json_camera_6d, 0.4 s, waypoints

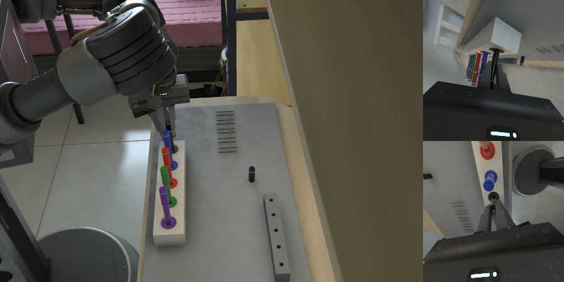R -102 -40 1063, 4 72 69, -99 13 -7, 11. L -105 -17 1100, 42 88 -23, 89 -35 30, 12. Base. Camera 1742, -4 -72 -70
{"right": {"position": [-0.102, -0.040, 1.063], "rotation": [0.137, 0.683, -0.717, -0.990, 0.126, -0.069], "gripper": 0.011}, "left": {"position": [-0.105, -0.017, 1.100], "rotation": [-0.181, 0.333, 0.925, 0.890, -0.346, 0.299], "gripper": 0.012}, "base": [0.000, 0.000, 0.000]}

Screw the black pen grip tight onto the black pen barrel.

{"right": {"position": [-0.102, -0.040, 1.063], "rotation": [-0.709, 0.512, -0.484, -0.704, -0.474, 0.529], "gripper": 0.000}, "left": {"position": [-0.105, -0.016, 1.099], "rotation": [-0.181, 0.332, 0.926, 0.890, -0.346, 0.298], "gripper": 0.000}, "base": [0.000, 0.000, 0.000]}
